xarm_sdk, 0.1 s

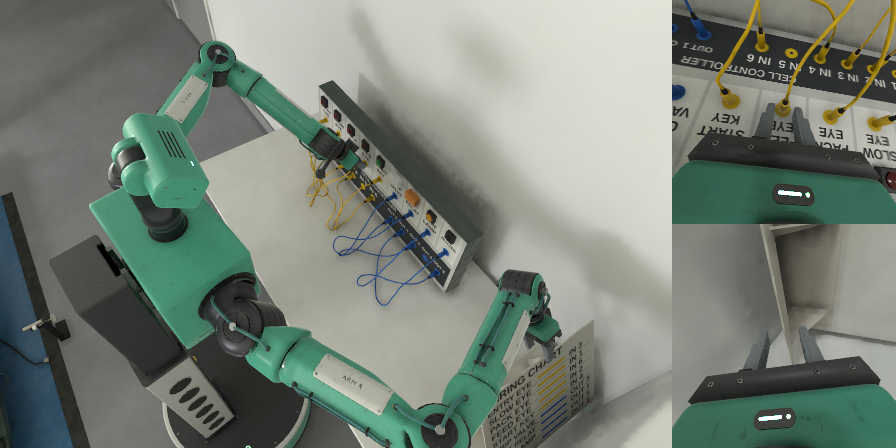R 571 -652 1093, 11 -51 -85, 11 86 -50, 44. L 696 104 1003, 63 -9 -77, 13 99 0, 27. Base. Camera -26 -627 2127, 37 43 -82, 77 -64 0
right.set_servo_cartesian([570.8, -652.4, 1093.5, -149.6, 8.4, 177.8])
right.set_gripper_position(337)
left.set_servo_cartesian([696.3, 103.9, 1002.6, -179.9, 39.6, 172.5])
left.set_gripper_position(206)
base.move(0.0, 0.0, 0.0)

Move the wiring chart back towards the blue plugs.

right.set_servo_cartesian([570.6, -652.4, 1093.7, -149.6, 8.4, 177.8])
left.set_servo_cartesian([677.5, 107.0, 1024.0, -179.9, 39.6, 172.5])
base.move(0.2, 0.0, 0.0)
